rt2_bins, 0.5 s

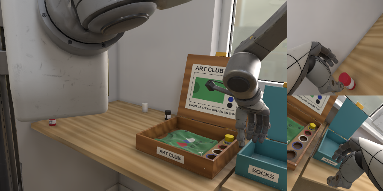R 541 -71 177, 0 0 -100, 95 30 0, 49, tips 13 18 134, 25 84 135, 7 83 135, -11 84 131. L 52 718 91, 0 24 -97, 3 -97 -24, 54, tips 13 -16 134, 25 -86 136, 7 -86 135, -11 -86 132. Base. Camera -4 -558 471, 39 89 -25, 92 -40 2

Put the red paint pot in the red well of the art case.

0 128 128 128 128 128 128 134 128 128 128 128 128 128 128 128 128 128 128 128 129 127 123 128 129 129 123 128 128 128 128 128 128 128 128 128 128 128 128 128 128 128
